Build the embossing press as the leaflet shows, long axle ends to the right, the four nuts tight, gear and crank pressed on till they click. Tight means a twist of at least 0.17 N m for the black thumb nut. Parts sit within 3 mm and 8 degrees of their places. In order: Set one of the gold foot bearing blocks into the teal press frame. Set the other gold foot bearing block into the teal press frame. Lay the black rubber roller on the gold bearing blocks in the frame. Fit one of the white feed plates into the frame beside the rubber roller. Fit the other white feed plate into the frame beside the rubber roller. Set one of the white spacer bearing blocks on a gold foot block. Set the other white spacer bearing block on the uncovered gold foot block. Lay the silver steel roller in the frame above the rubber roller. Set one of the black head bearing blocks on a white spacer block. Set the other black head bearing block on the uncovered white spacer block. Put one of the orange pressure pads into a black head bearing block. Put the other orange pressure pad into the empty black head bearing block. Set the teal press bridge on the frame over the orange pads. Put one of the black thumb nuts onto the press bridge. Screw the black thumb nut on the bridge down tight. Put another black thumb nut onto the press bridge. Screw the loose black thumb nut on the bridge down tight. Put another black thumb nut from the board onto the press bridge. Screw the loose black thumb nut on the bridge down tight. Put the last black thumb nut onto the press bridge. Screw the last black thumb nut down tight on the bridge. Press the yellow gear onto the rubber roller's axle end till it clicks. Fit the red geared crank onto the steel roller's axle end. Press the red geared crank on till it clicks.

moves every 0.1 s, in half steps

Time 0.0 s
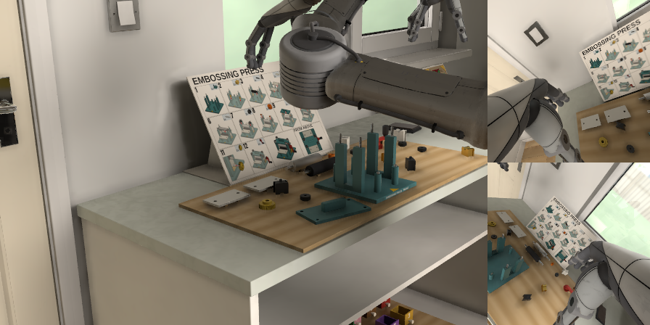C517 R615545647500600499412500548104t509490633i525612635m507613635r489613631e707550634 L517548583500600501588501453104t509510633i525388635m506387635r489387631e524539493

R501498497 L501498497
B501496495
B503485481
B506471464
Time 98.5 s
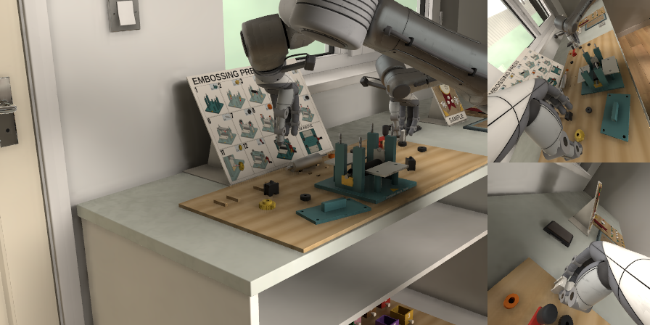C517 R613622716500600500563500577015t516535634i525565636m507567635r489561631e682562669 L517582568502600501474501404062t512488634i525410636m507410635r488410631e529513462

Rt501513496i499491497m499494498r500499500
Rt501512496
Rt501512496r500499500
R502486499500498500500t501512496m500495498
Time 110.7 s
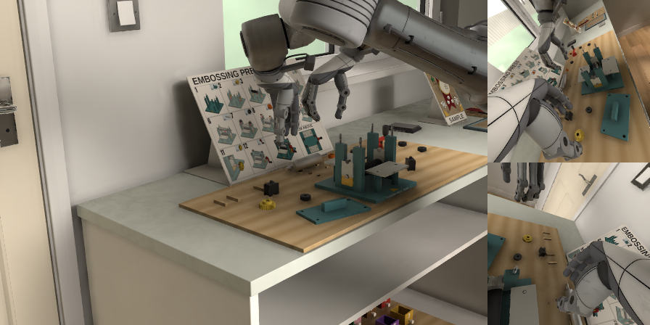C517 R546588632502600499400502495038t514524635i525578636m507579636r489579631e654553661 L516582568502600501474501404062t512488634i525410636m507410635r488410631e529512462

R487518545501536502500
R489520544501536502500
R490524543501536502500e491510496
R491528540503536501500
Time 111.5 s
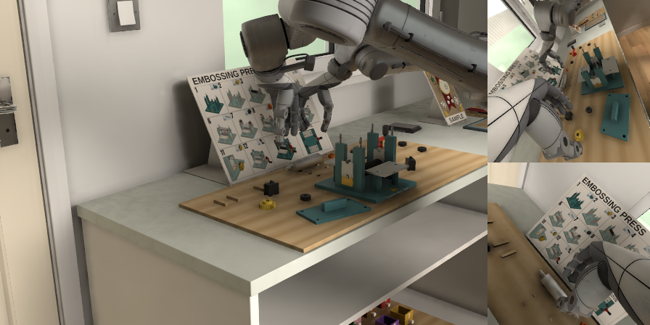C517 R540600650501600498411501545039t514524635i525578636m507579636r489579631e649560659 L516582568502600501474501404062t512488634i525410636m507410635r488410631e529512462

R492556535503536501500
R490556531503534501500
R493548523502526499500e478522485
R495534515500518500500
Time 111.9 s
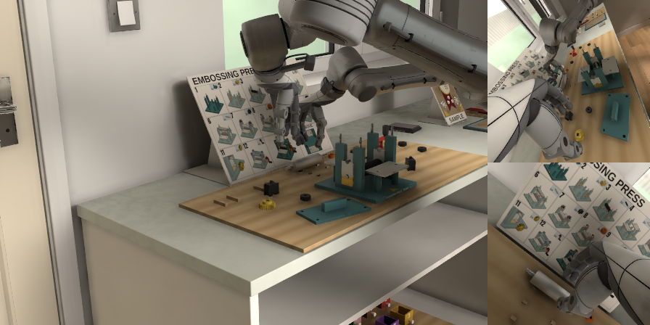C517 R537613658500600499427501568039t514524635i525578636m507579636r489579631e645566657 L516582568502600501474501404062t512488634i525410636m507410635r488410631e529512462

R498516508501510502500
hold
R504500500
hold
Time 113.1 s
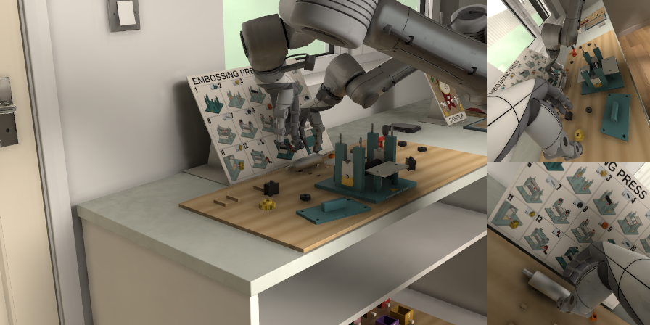C517 R536616659500600499430500571039t514524635i525578636m507579636r489579631e641540653 L516582568502600501474501404062t512488634i525410636m507410635r488410631e529513462

Re472424461
Re468430454
Re465434448
Re461442442
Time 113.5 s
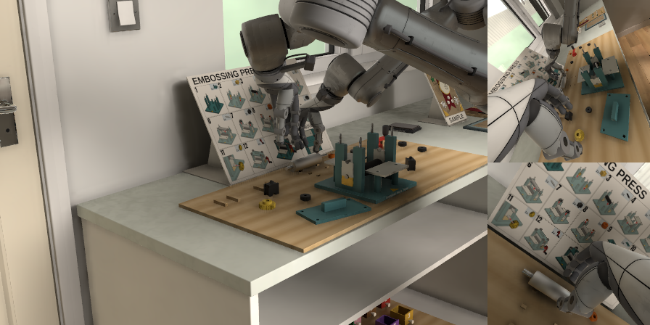C517 R536615659500600499430500571039t514524635i525578636m507579636r489579631e635523644 L516582568502600501474501404062t512488634i525410636m507410635r488410631e529512462

Re457448435
Re460458435
hold
hold
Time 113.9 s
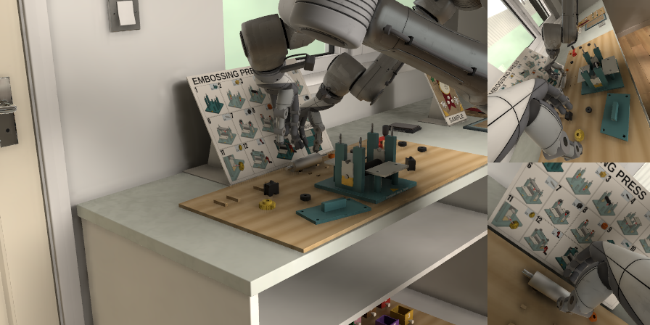C517 R536615659500600499429500571039t514524635i525578636m507579636r489579631e629514632 L516582568502600501474501404062t512488634i525410636m507410635r488410631e529513462

hold
hold
hold
R496512493
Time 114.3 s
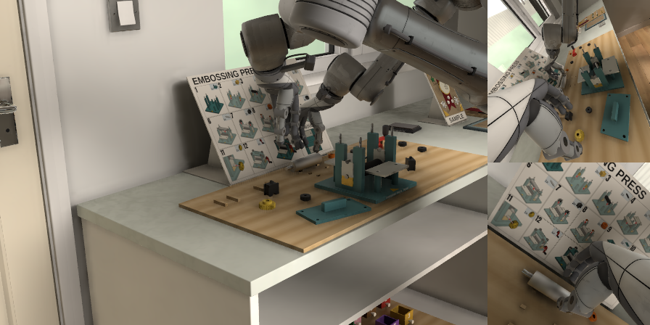C517 R536615659500600499430500571039t514524635i525578636m507579636r489579631e629514632 L516582568502600501474501404062t512488634i525410636m507410635r488410631e529513462

R491524489500502500500e489538513
R492530491e494550525
R497530495e499548526
R501526497e500542523
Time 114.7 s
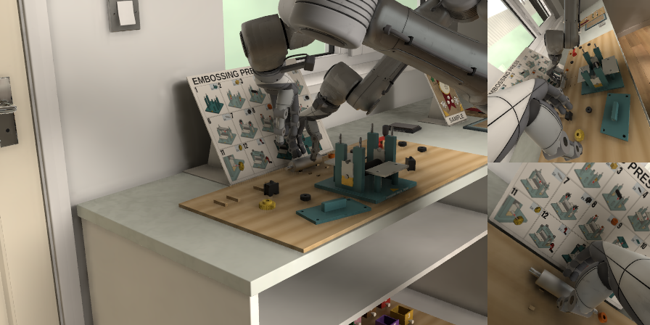C517 R534621657500600499430501572039t514524635i525578636m507579636r489579631e628521636 L516582568502600501474501404062t512488634i525410636m507410635r488410631e529513462

R504522500e501534518
R504512500e498522508
Re497512502
hold
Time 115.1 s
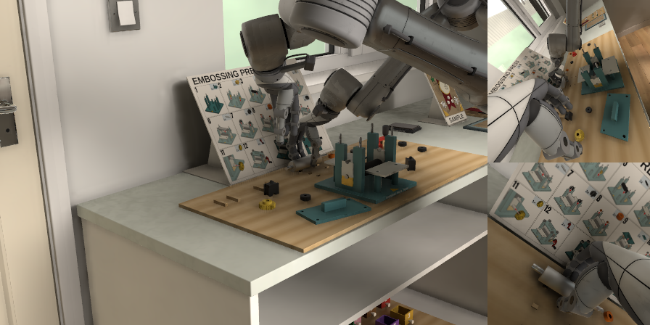C517 R534625657500600499430500572039t514524635i525578636m507579636r489579631e629525639 L516582568502600501474501404062t512488634i525410636m507410635r488410631e529513462

Rt501504500i500498500m500497500r500498500
Rt501507500i500494500m500494500r500495500
Rt501507500
Rt501506500i500494500m500494500r500495500
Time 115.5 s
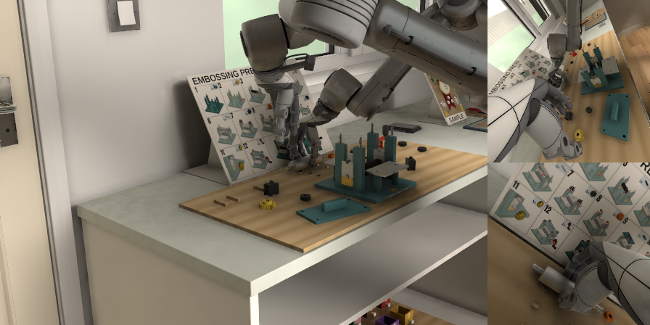C517 R534625657500600499430500572028t515529635i525573636m507573636r489574631e629525639 L516582568502600501474501404062t512488634i525410636m507410635r488410631e529513462

Rt500500499i500494500m500494500r500495500
Ri500499499m500497499r500495500
Rt501514496i499493498m500497498r500494500
Rt503527492i499488496m500494497r500497499
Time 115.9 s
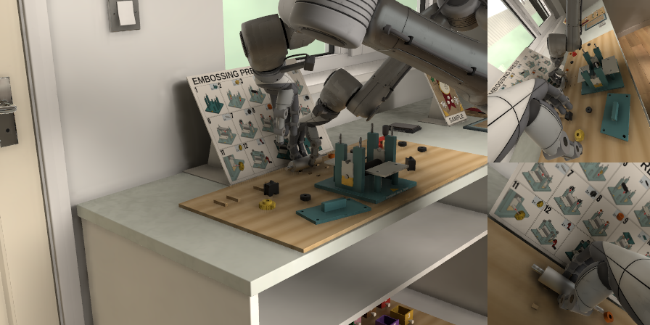C517 R534625657500600499430500572026t515529634i525570635m507571635r489570632e629525639 L516582568502600501474501404062t512488634i525410636m507410635r488410631e529513462

Rt504536487i498483494m499491496r500496499
R503498498t504534487i498483494r500494498
Rt504533487r500495498
Rt503532488i498482494r500494498
Rt503532488
R503496498t503532488r500495499
R503480498t503532488e506502506
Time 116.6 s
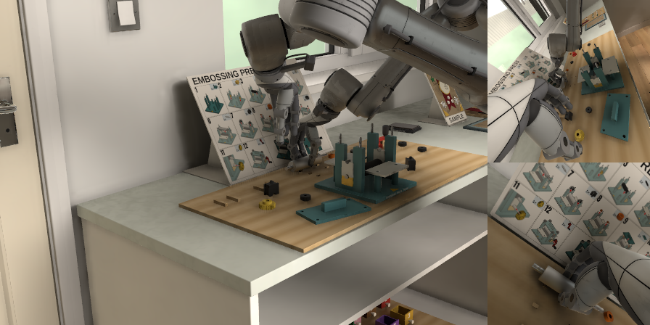C517 R534625657500600499430500571024t515531634i525570635m506571635r488571631e629525639 L516582568502600501474501404062t512488634i525410636m507410635r488410631e529513462

R504460495t503532488e514496513
R511436491t503532488
R519416482t503532488r500494498
R523402472t503532488
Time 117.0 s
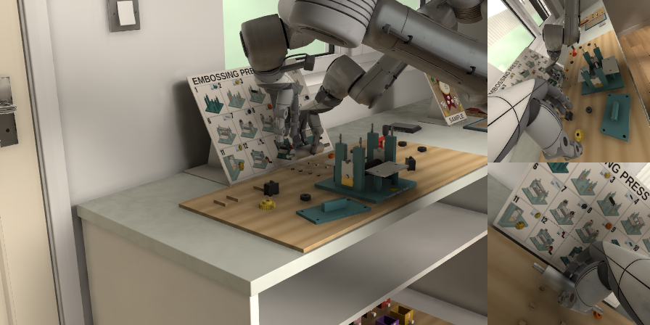C517 R536616656500600499430500572024t515531634i525571635m506571635r488571632e634519640 L516582568502600501474501404062t512488634i525410636m507410635r488410631e530512462

R526396466t503532488e526430480
R532398456t503532488r501495498e530428476
R541404448t503532488e535430477
R549418437t503532488e535434477
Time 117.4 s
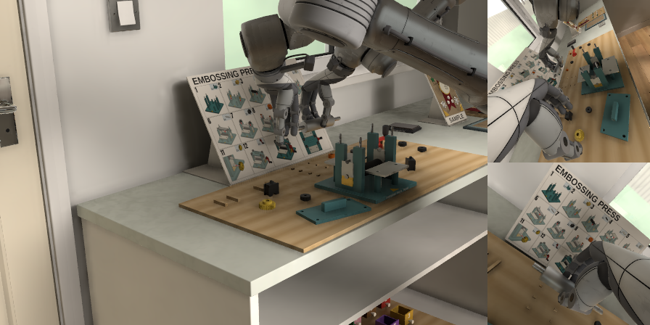C517 R543593646499600500430500572024t515531634i525571635m506571635r489570631e642503637 L516582568502600501474501404062t512488634i525410636m507410635r488410631e530513462

R553432428t502532488r500496499e534440475
R560452424t502532488e531450477
R563470421t502532488e527460479
R563488421t502532488e518470480
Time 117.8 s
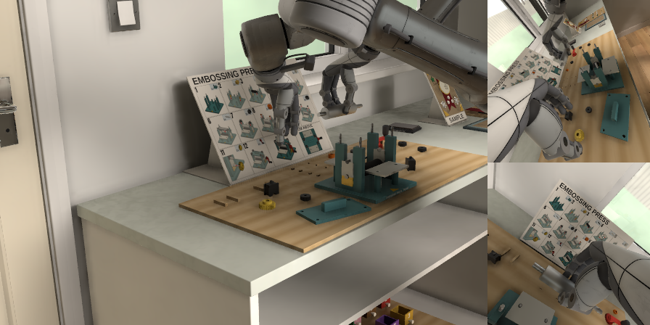C517 R555584629499600500430499572024t515531634i525571635m506571635r489570631e651491632 L516582568502600501474501404062t512488634i525410636m507410635r488410631e529512462

R560506421t502532488e506480483
R550524431t502532488e493494488
R538536450t502532488e483508494
R523538472t502532488e478518501
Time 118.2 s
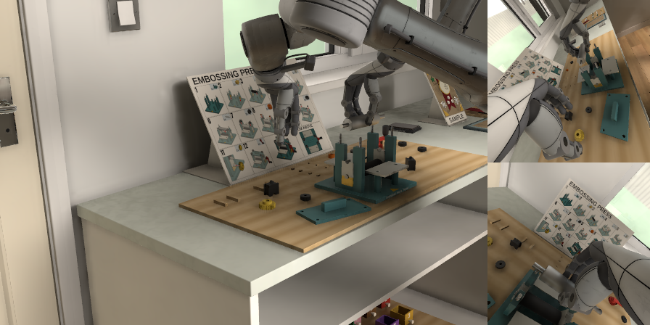C517 R565589615499600500430500572024t515531634i525571635m506571635r489570631e651489630 L516582568502600501474501404062t512488634i525410636m507410635r488410631e529513462

R515530489t502532488e482518506
R511516498t502532488
Rt502532488
Rt502532488
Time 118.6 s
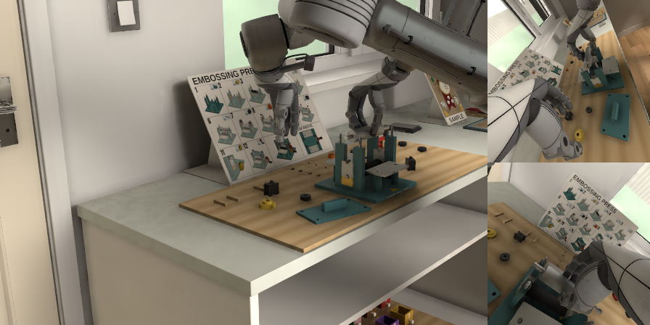C517 R567594614500600499430500572024t515531634i525571635m506571635r489570631e649491631 L516582568502600501474501404062t512488634i525410636m507410635r488410631e529512462

R502492499t502532488
R502496499t502532488
R503516501498498501500t502532488
R504534502497496502500t501532488r500495498
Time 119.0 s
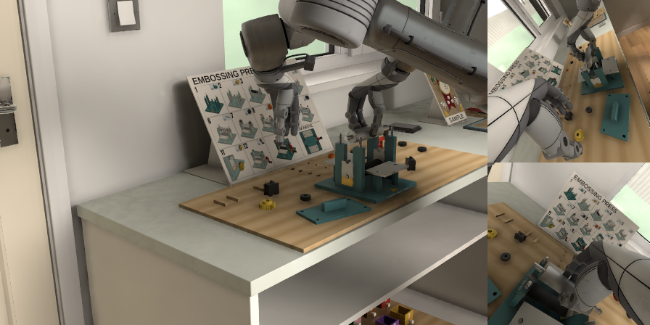C517 R566595613500600499430500571024t515531634i525571635m506571635r489570631e649493632 L516582568502600501474501404062t512488634i525410636m507410635r488410631e529512462

R505536501498498504500t501532488
R507526500498498504500t501532488
R506518499t501532488m501491497r500496499
R504512500t501532488e491514505
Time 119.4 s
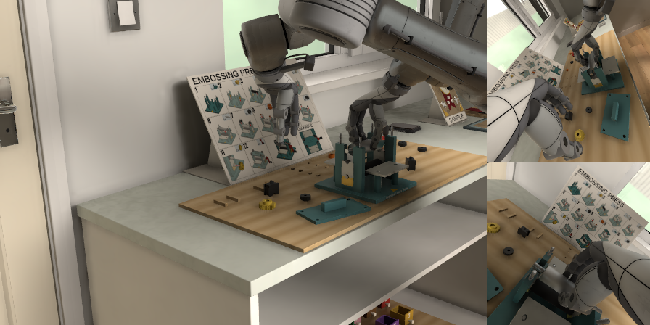C517 R567602614498600497429500570024t515531634i525571635m506571635r489570631e647499637 L516582568502600501474501404062t512488634i525410636m507410635r488410631e529513462

R505506501t501532488m500491497e493506500
R505500504502500499500t501532488e494502497
R503500501504500495500t501532488e486498487
R501502497508500493500t501532488e477496476
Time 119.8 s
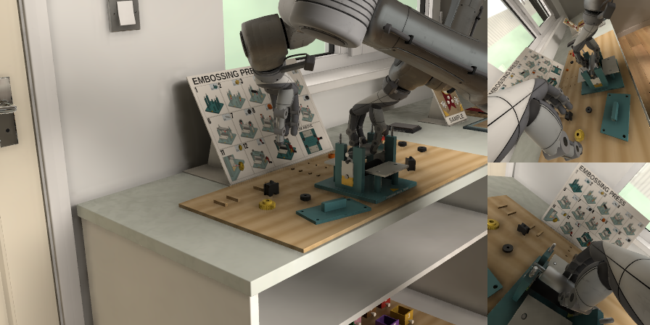C517 R567605614499600498429501570024t515531634i525571635m507571635r489570631e645499636 L516582568502600501474501404062t512488634i525410636m507410635r488410631e529512462

R501504497508500493500t501532488
R501502497t501532488
R502502496t501532488
R503504498t501532488
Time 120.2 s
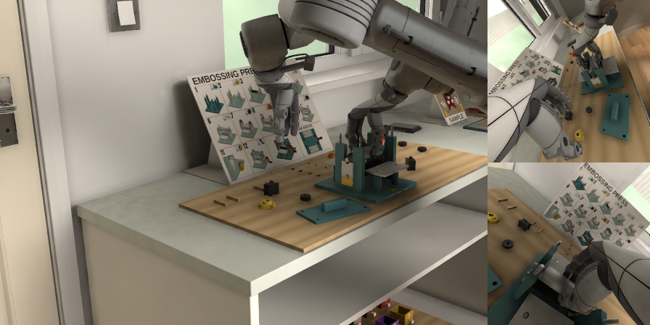C517 R567607614503600502429501570024t515531634i525571635m506571635r489570631e642499633 L516582568502600501474501404062t512488634i525410636m507410635r488410631e529513462

Rt501532488
Rt501532488
Rt501532488
Rt501532488
R503500501t500524492i499486496m500493498r500497499
Rt500508498i500495499m500498499r500499500
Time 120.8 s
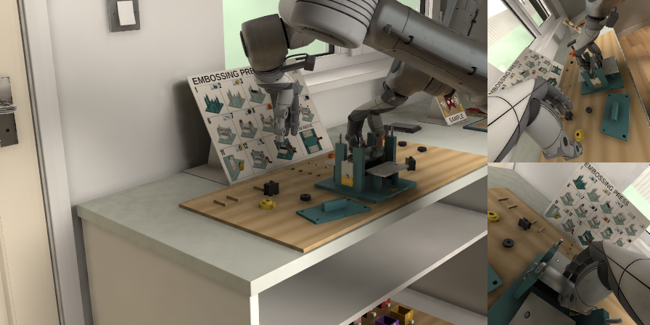C517 R567608614502600502429500570024t515531634i525571635m507571636r489570631e641500634 L517582568502600501474501404062t512488634i525410636m507410635r488410631e529513462

Rt500499500i500501500m500501500r500501500
hold
Ri500501500m500501500r500501500
Rt500500499i500501500m500501500r500502500
Rt500498500i500503500m500503500r500503500
Rt499493500i500507500m500506500r500507500
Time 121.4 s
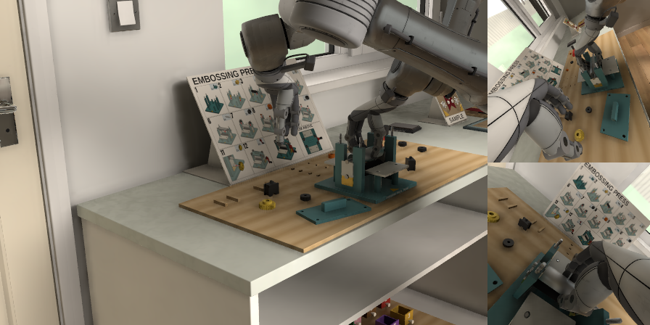C517 R567608614503600502429501570029t515528634i525573636m507573636r489572631e641500634 L516582568502600501474501404062t512488634i525410636m507410635r488410631e529513462

Rt499493500m500506500
Rt499496500i500503500m500503500r500505500
hold
Rt500501500
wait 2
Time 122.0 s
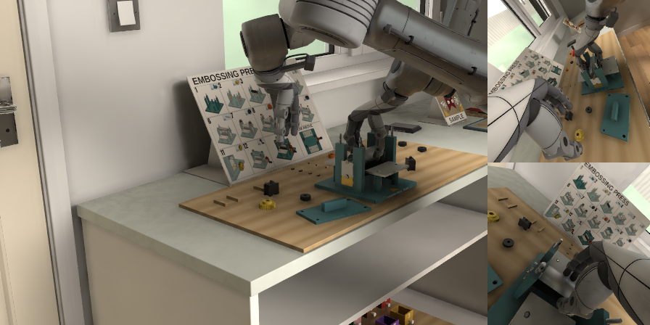C517 R567608614503600502429501570040t514522634i525579636m507579636r489579631e641500634 L516582568502600501474501404062t512488634i525410636m507410635r488410631e529513462

R503494498
R503480498
R503460498
R506438499e528456481
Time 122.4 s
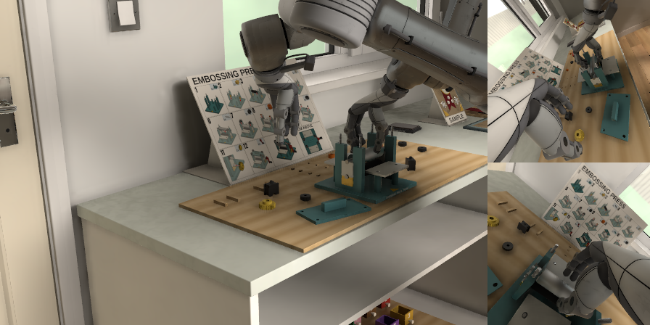C517 R567602613502600502429501570040t514523634i525579636m507579636r489579631e644497633 L516582568502600501474501404062t512488634i525410636m507410635r488410631e529513462

R512422505500498500500t500502500i500497500m500498500r500499500
R527420526500488500500t500501500i500499500m500499500r500496500
R543432546500476500500t501508499i500495499m500497499
R559460561498468501500t500501500i500498500m500498500r500499500e608496550
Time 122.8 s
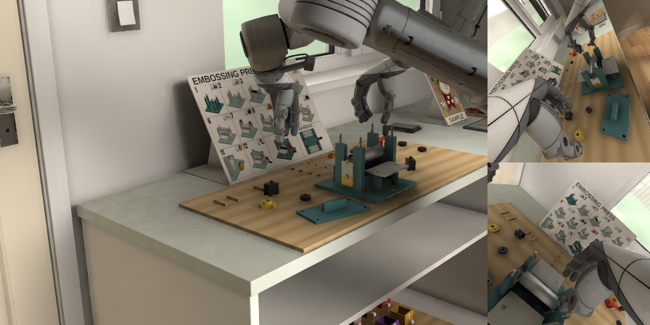C517 R573587620502600502420500560033t515527634i525575635m507576635r489576631e660488635 L516582568502600501474501404062t512488634i525410636m507410635r488410631e529513462

R564488567498464501500t500501500i500498500m500499500r500499500e608516557
R564506567498464501500t500507498i499495499m500497499e604532560
R566516566498464501500t500500501i500499500m500499500e605550564
R563530568498464501500t500499500i500501500e600568564
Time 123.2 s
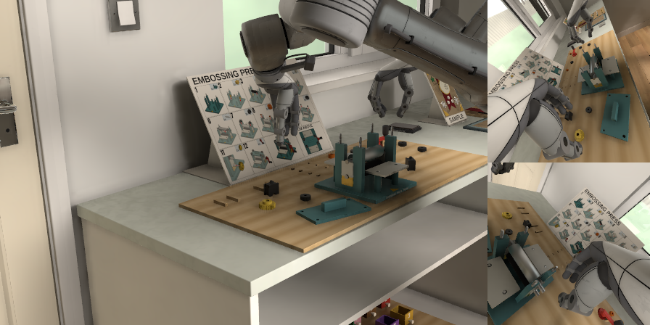C517 R587589634500600501407500536028t515529634i524572635m507574635r489575631e684495648 L516582568502600501474501404062t512488634i525410636m507410635r488410631e529513462

R558546568497466499500t499496501e589578557
R552562565497466499500e570576545
R547572556498466501500e553572536
R540572544500470500500e535560528
